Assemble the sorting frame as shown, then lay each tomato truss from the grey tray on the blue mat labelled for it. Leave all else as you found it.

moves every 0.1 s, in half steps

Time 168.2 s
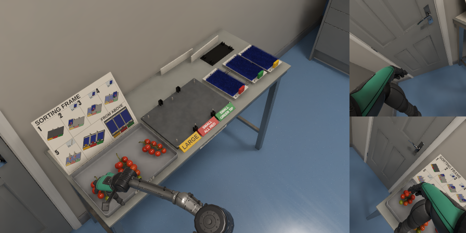C551 R422789388500600500412500547096t515488623i521606624m504606625r487607622l472604602e515726336 L352778301500600500588500453096t515512623i521394624m504394625r487393622l472396602e344771220

hold
B500499500
B500497499
B499494499
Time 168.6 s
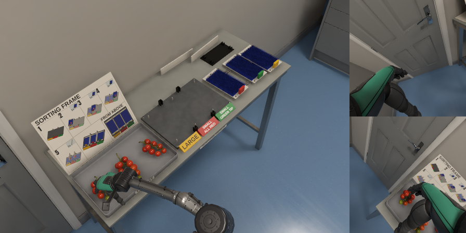C551 R423789389500600500412500548096t515488623i521606624m504606625r487607622l472604602e516726336 L352778302500600500588500452096t515512623i521394624m504394625r487393622l472396602e344771221

B498491498
B498488497
B498485497
B497481497
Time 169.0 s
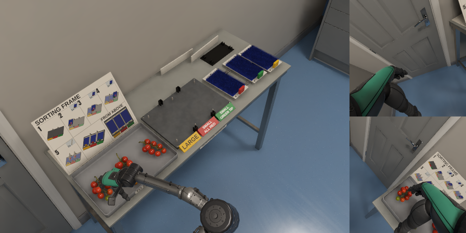C551 R428789394500600500412500548096t515488623i521606624m504606625r487607622l472604602e520726340 L356778307500600500588500452096t515512623i521394624m504394625r487393622l472396602e347771226

B497478496
B496476495
B496474494
B495470494
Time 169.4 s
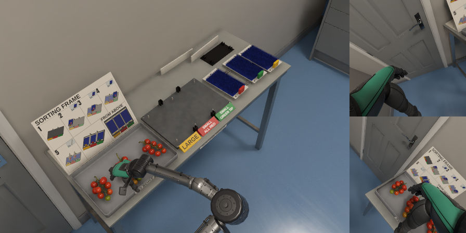C551 R437789403500600500413500550096t515488623i521606624m504606625r487607622l472604602e528726347 L364778317500600500587500450096t515512623i521394624m504394625r487393622l472396602e353771236

B495468493
B495466493
B494463492
R500500500 B493460492
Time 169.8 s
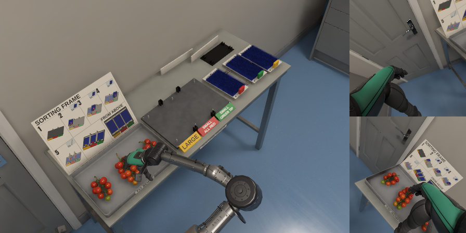C551 R450789416500600500414500552096t515488623i521606624m504606625r487607622l472604602e539726357 L376778332500600500586500448096t515512623i521394624m504394625r487393622l472396602e363771250

B494458492
B494457491
B493455490
B492453490
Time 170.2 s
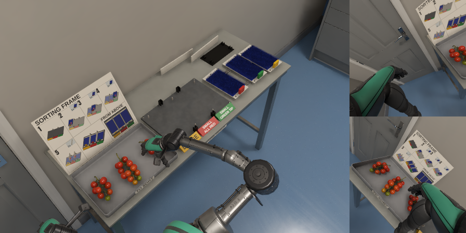C551 R467789431500600500416500554096t515488623i521606624m504606625r487607622l472604602e554726370 L390778350500600500584500446096t515512623i521394624m504394625r487393622l472396602e375771268

B492451490
B492450490
B492449490
B492448489
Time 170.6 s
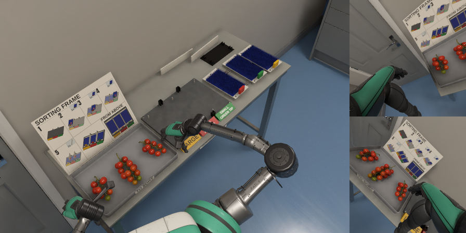C551 R487789448500600500418500557096t515488623i521606624m504606625r487607622l472604602e572726384 L408778369500600500582500443096t515512623i521394624m504394625r487393622l472396602e389771287

B492447489
B491446489
B491446489
B491446489
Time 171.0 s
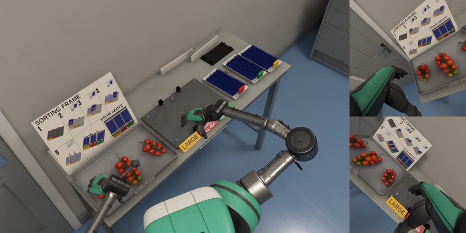C551 R509789466500600500420500559096t515488623i521606624m504606625r487607622l472604602e591726399 L427778390500600500580500441096t515512623i521394624m504394625r487393622l472396602e405771308

B491445488
B491445488
B492445489
B492445489
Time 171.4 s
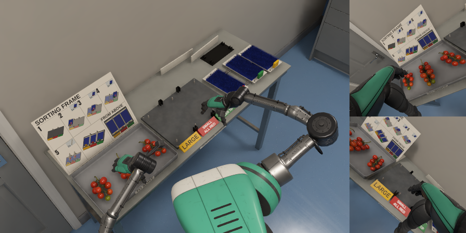C551 R532789483500600500422500562096t515488623i521606624m504606625r487607622l472604602e612726413 L447778410500600500578500438096t515512623i521394624m504394625r487393622l472396602e423771329

B491446489
B491447489
B491447489
L500498498 B492448489
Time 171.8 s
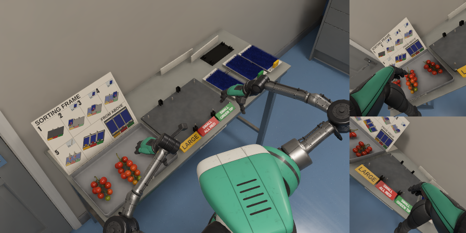C551 R555789499500600500424500565096t515488623i521606624m504606625r487607622l472604602e632726427 L468778428500600500576500435096t515512623i521394624m504394625r487393622l472396602e441771349

B492450490
B492451490
B492452490
B493454490
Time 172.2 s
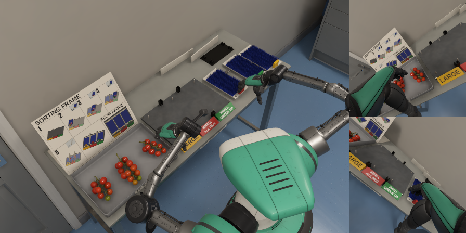C551 R576790513500600500426500567096t515488623i521606624m504606625r487607622l472604602e652726438 L487778445500600500574500433096t515512623i521394624m504394625r487393622l472396602e458771366

B493456491
B493458491
B494460492
B494462492
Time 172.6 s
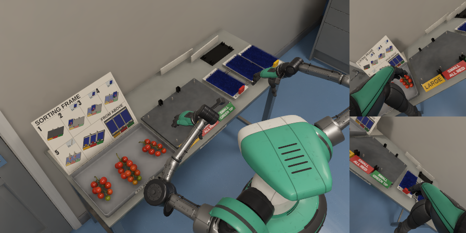C551 R594789524500600500428500569096t515488623i521606624m504606625r487607622l472604602e668726448 L503778458500600500572500431096t515512623i521394624m504394625r487393622l472396602e473771381

B494465493
B495467493
B496469493
B496472494
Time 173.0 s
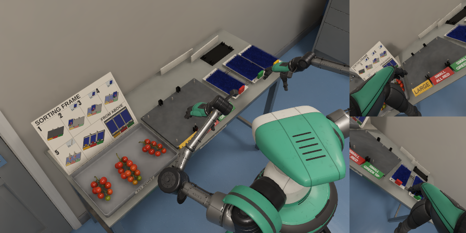C551 R609790532500600500429500571096t515488623i521606624m504606625r487607622l472604602e682726455 L517778469500600500571500429096t515512623i521394624m504394625r487393622l472396602e485771393

B496475495
B496478496
B497480496
B498483496
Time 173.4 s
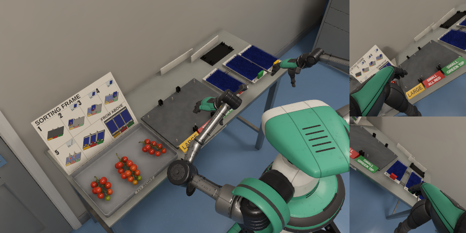C551 R619789538500600500430500572096t515488623i521606624m504606625r487607622l472604602e691726459 L526778475500600500570500428096t515512623i521394624m504394625r487393622l472396602e493771400

B498486497
B498490498
B499493499
B499496499
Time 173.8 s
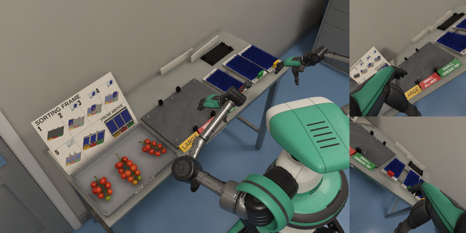C551 R623789540500600500431500572096t515488623i521606624m504606625r487607622l472604602e696726462 L530778478500600500569500428096t515512623i521394624m504394625r487393622l472396602e497771404

hold
hold
hold
hold
hold
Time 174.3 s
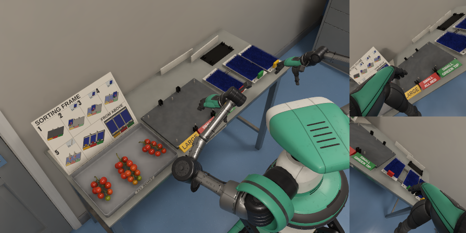C551 R623789540500600500431500572096t515488623i521606624m504606625r487607622l472604602e696726462 L530778478500600500569500428096t515512623i521394624m504394625r487393622l472396602e498771404

L486498480502504500500e481494475
L470498460502510500500e458486443
L453500436504516501500e443474409
L442500421504518501500e437470379
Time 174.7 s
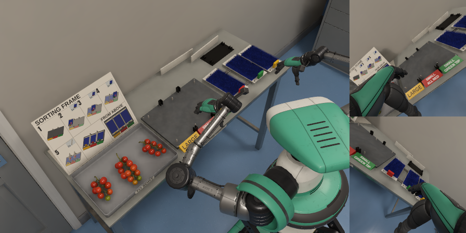C551 R623790540500600500431500572096t515488623i521606624m504606625r487607622l472604602e696726462 L526778473500600501566501424096t515512623i521394624m504394625r487393622l472396602e490768392

L438500414504520501500e451484366
L438498414504522501500
L435500417504522501500
L434502419502520500500
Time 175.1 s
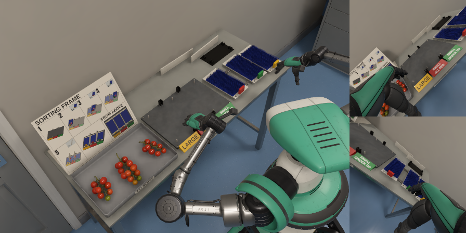C551 R623789540500600500431500572096t515488623i521606624m504606625r487607622l472604602e696726462 L510778452499600506551506414096t515512623i521394624m504394625r487393622l472396602e483768362

L435502417502520500500
L435502415503520503500
L436500413503520503500
L436500413504520501500
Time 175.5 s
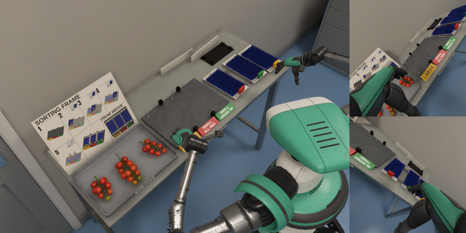C551 R623789540500600500431500572096t515488623i521606624m504606625r487607622l472604602e696726462 L496779433498600508537509407096t515512623i521394624m504394625r487393622l472396602e489764329

L436498413504522501500
L436496413504520501500e590426393
L435496415504520501500
L435498417506520501500
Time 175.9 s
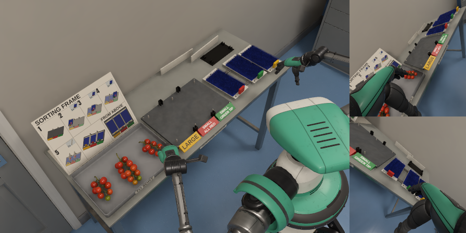C551 R623790540500600500431500572096t515488623i521606624m504606625r487607622l472604602e696726462 L483778414499599512522512403096t515512623i521394624m504394625r487393622l472396602e508749305

L435500415504520501500
L437502416504520501500
L439504416504522501500
L443504419503520503500
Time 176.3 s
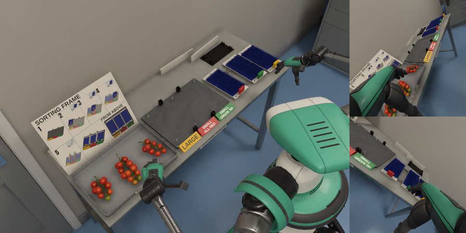C551 R623789540500600500431500572096t515488623i521606624m504606625r487607622l472604602e696726462 L470779396500599516506516402096t515512623i521394624m504394625r487393622l472396602e518746298

L453502436502516502500
L469500458500512500500
L484500480
hold
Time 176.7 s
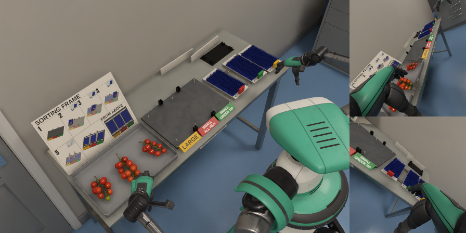C551 R623789540500600500431500572096t515488623i521606624m504606625r487607622l472604602e696726462 L462779386501598518498518402096t515512623i521394624m504394625r487393622l472396602e519747298

hold
hold
hold
R495496503502498500500
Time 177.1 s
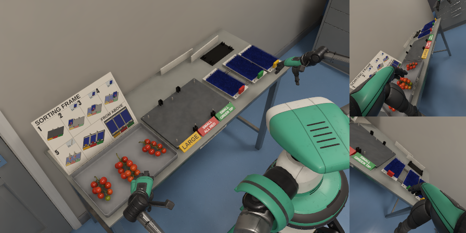C551 R623789540500600500431500572096t515488623i521606624m504606625r487607622l472604602e696726462 L462779386501598517498517402096t515512623i521394624m504394625r487393622l472396602e519747298

R487492511504494499500
R474484523509488498500
R459474534513482499500
R447464545516478500500e486522550
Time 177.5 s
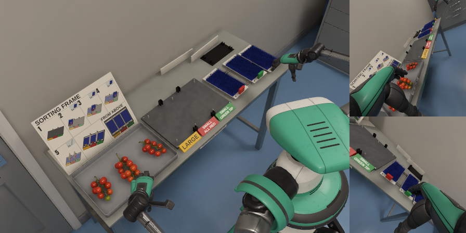C551 R618786545500600506425496566096t515488623i521606624m504606625r487607622l472604602e695729467 L462779386501598517498517402096t515512623i521394624m504394625r487393622l472396602e519747298

R437458551520476501500e483528558
R432450556523474505500e479540563
R431442560526474510500e477552564
R438440564526478512500e473564564
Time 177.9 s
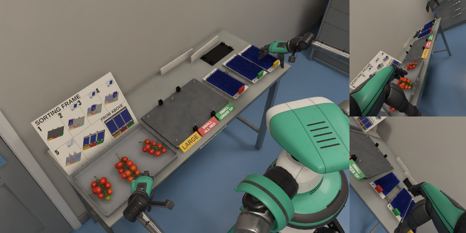C551 R603775557494597522414484548096t515488623i521606624m504606625r487607622l472604602e690738481 L462779386501598517498517402096t515512623i521394624m504394625r487393622l472396602e519747298

R452444567525484516500e470572559
R469452573522490521500e468580552
R492464578517496522500e468586542
R521486579511502523500e468590532 Le500502500
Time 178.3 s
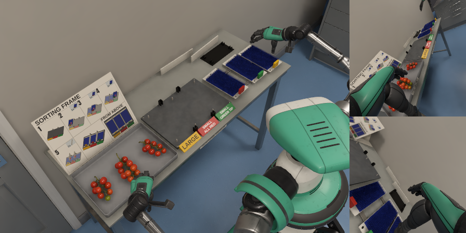C551 R595765573479591535414466537096t515488623i521606624m504606625r487607622l472604602e683756493 L462779386501598517498517402096t515512623i521394624m504394625r487393622l472396602e519747298

R543508580505508524500e471592518
R565540576499512520500e473590508
R577558567496514519500e475586500
R582578554492516517500e479580491
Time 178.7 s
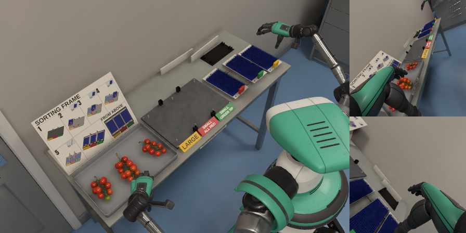C551 R607771590466587537424452543096t515488623i521606624m504606625r487607622l472604602e677775495 L462779386501598517498517402096t515512623i521394624m504394625r487393622l472396602e519748298

R579586541491516512500e482570488
R569582528490516510500e485556486
R558572517490512508500e489544487
R541554507493508505500e494528488
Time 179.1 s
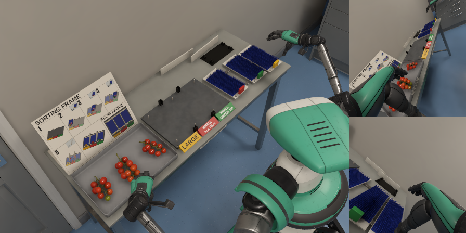C551 R623789597462586534434449555096t515488623i521606624m504606625r487607622l472604602e673789492 L462779386501598517498517402096t515512623i521394624m504394625r487393622l472396602e519748298

R522532503496506501500e497516493
R508510502
hold
L500500500
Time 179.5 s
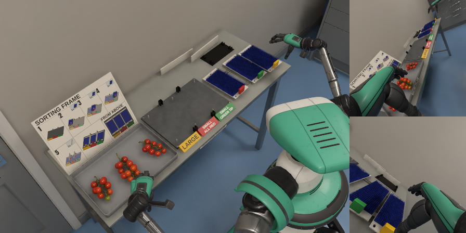C551 R626793597463586534436450558096t515488623i521606624m504606625r487607622l472604602e673791491 L462779386501598517498517402096t515512623i521394624m504394625r487393622l472396602e519748298

hold
R500500500t500502501i500498501m500497500r500497500l500498501
R500514500t500508501i500492501m500492500r500492500l500494503
R500530500t500511501i500489501m500488500r500488500l500492504
R500546500t500512500i500487500m500488500r500488500
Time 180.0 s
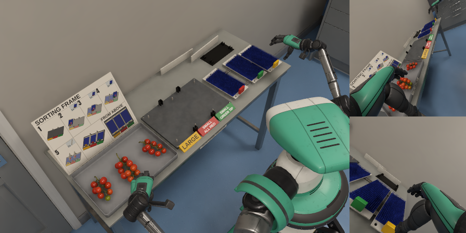C551 R626797597463586533436450558087t515496624i521597626m504598625r488599622l472599605e672792491 L462779386501598517498517402096t515512623i521394624m504394625r487393622l472396602e519748298

R500552500t500512500i500489500m500488500r500488500l501495502
R500546500t500513500i500488500m500488500r500488500l501493503
R500530500t500514500i500488500m500488500r500488500l500488503
R498514498t500512500i500489500m500488500r500488500l500485502
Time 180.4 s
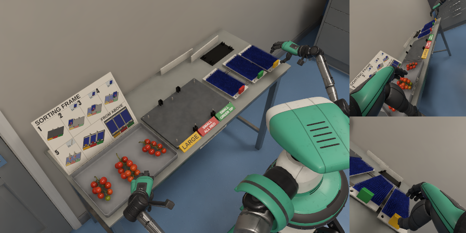C551 R625806597463586533436450558056t515511624i521582626m504583625r488583622l473589609e671796489 L462779386501598517498517402096t515512623i521394624m504394625r487393622l472396602e519748298

Rt500501500i500497500m500496500r500494500l500490500
Rt500507499i500496499m500498499r500495500l500493499
Rt500499500i500497500m500498500r500498500l500500499
Rt500503500i500495500m500495500r500497500l500497500
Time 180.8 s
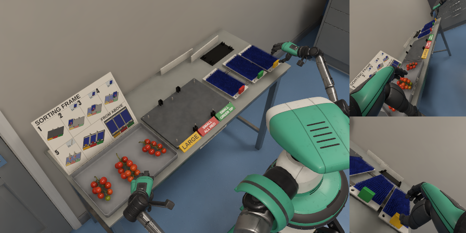C551 R625807597463586534436450558043t515518624i521575625m504577625r488575622l472577609e671797489 L462779386501598517498517402096t515512623i521394624m504394625r487393622l472396602e519748298

Rt500503500
Rt500510499i500496500m500499500
R502500498t500501500i500499500m500499500
R504500493498500500500t500503500i500498500m500498500
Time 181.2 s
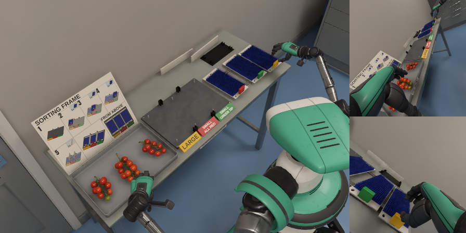C551 R626807597463586534436450558034t515524624i521571625m504573625r488573622l472576609e671797489 L462779386501598517498517402096t515512623i521394624m504394625r487393622l472396602e519748298

R505500489498498500500t500497501i500502500m500499500
R504500491
hold
hold
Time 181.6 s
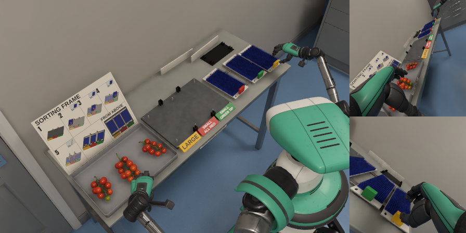C551 R626807595463587533435450557037t515521625i521573625m504572625r488573622l472576609e672797488 L462779386501598517498517402096t515512623i521394624m504394625r487393622l472396602e519748298

hold
R499518506500502498500
R499536512
R499544512500502498500
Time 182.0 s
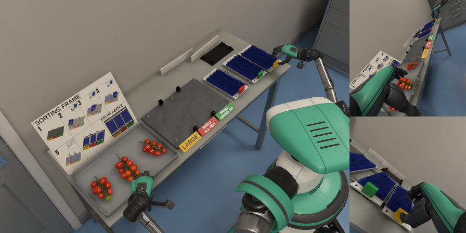C551 R626812597464587533435451558037t515521625i521573625m504572625r488573622l472576609e671798488 L462779386501598517498517402096t515512623i521394624m504394625r487393622l472396602e519748298

R500542508
R501538504
R502532500
R500518498
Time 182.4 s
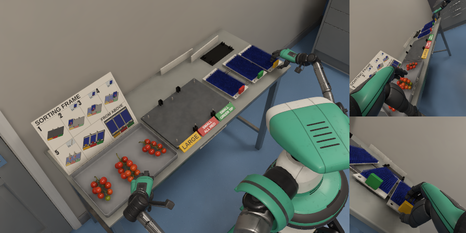C551 R626819598464587533435451558037t515521625i521573625m504572625r488573622l472576609e668800488 L462779386501598517498517402096t515512623i521394624m504394625r487393622l472396602e519748298

hold
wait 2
Rt500507500i500495500m500495500r500494500l500494500
R498498498t500512500i500489500m500489500r500489500l500488500
R499498496t500513500i500488500m500488500r500488500l500488500
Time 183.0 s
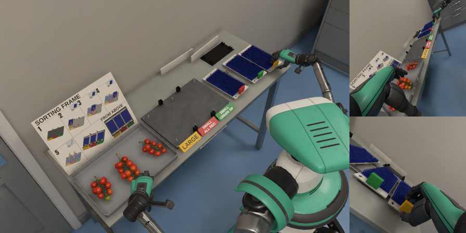C551 R626820597464587533435451558026t515527625i521568625m504567625r488568622l472570609e668801487 L462779386501598517498517402096t515512623i521394624m504394625r487393622l472396602e519748298

R501500496i500491500l500492500
R500500498t501508497i500496498m500499499r500495500l500495500
R500500498t502516494i500492497m500497498r500497499
Rt503526488i499487495m500494497r500495498
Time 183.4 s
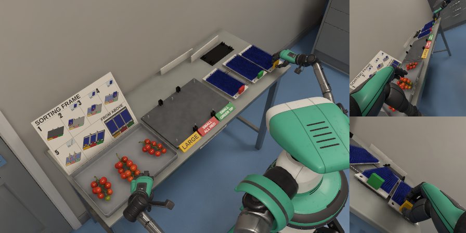C551 R626820597464587533435451558011t516536624i521562625m504561625r487561622l472561609e669801487 L462779386501598517498517402096t515512623i521394624m504394625r487393622l472396602e519748298

R500496500t503526488i499486495m500493497r501494498
R500482500t503526488i499484494m500492497l500499500
R500464500502502500500i499483494
R500450498m501492497
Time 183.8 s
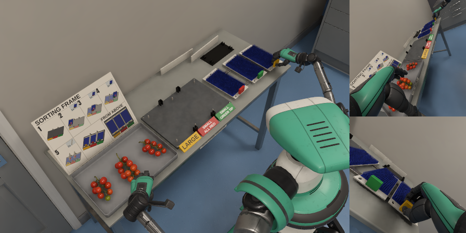C551 R626817597465587533435451558009t517538623i520562625m503560625r488560622l472559609e669800487 L462779386501598517498517402096t515512623i521394624m504394625r487393622l472396602e519748298

R500444498t501525488i500482493
R500448498t500524489i500481493
R500462498
R500480500
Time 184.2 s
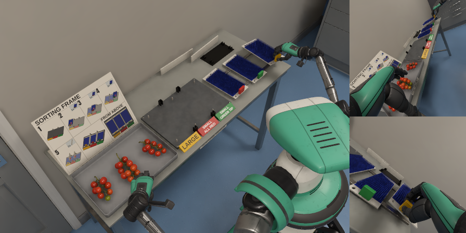C551 R626807597465587534435451559008t518538623i520562625m504560625r488558622l472559609e671797488 L462779386501598517498517402096t515512623i521394624m504394625r487393622l472396602e519748298

Rt499523490i500482493
hold
hold
R482492481t498522490m500494497r500497499
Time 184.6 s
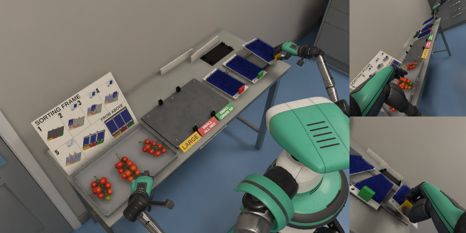C551 R626806597465587534435451559008t517538623i520562625m504560625r488558621l472559609e671796488 L462779386501598517498517402096t515512623i521394624m504394625r487393622l472396602e519748298

R459486464e515512479
R438482447
R424482437502498502500
R418490430502496502500
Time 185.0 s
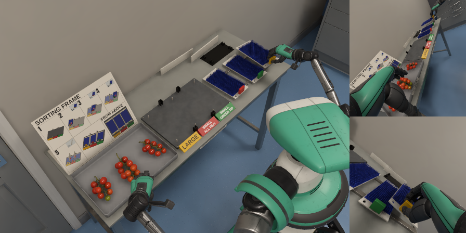C551 R614803586465587534435451558009t517538623i520562625m504560625r488558622l472559609e675800483 L462779386501598517498517402096t515512623i521394624m504394625r487393622l472396602e519748298

R418498428502496500500t498522491r500496498
R416500427502496500500
R414498427502496500500
R414498427502496500500
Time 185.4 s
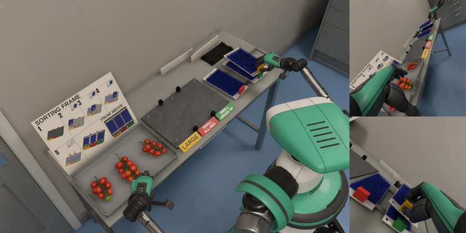C551 R596803570464587534433451556009t517537623i520562625m504560625r487558621l472559609e675805478 L462779386501599517498517402096t515512623i521394624m504394625r487393622l472396602e519748298

R416502427502496500500t497522491i500483494
R416500429502494500500t497521491
R416498429
R416496429502496502500i499484494
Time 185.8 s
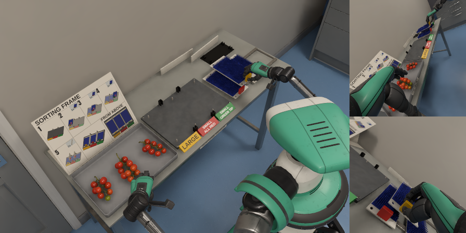C551 R577804554464587533432451554009t516537623i521561625m504560625r487559621l472559609e671809477 L462779386501599517498517402096t515512623i521394624m504394625r487393622l472396602e519748298

R416496427502496500500
R417496425502496500500t497520491i499485494
R415498425502496500500
R414500429500494500500
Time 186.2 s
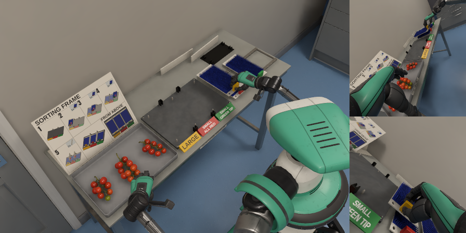C551 R561803540463587533430451552009t515537623i521561625m504560625r487559621l472559609e661814478 L462779386501599517498517402096t515512623i521394624m504394625r487393622l472396602e519748298

R415500431
R416500429502496502500t498523490i500485494
R416498427503496503500
R416500427502496500500
